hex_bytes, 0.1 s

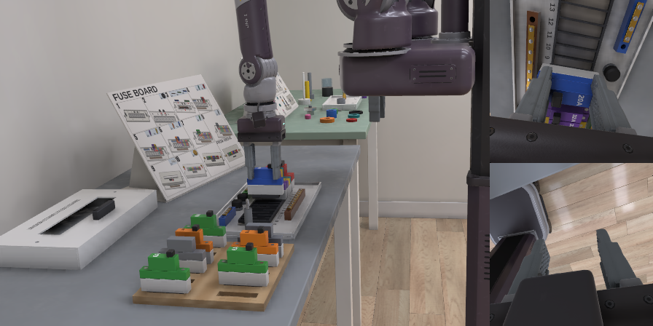R 355 295 1776, 0 100 0, 40 0 92, 58. L 21 334 1339, 0 100 0, -97 0 25, 44. Base. Camera 427, -1 22 97, 100 6 0

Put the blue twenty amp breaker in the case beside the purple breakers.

803805803800800800631790803814800800800A25800800800
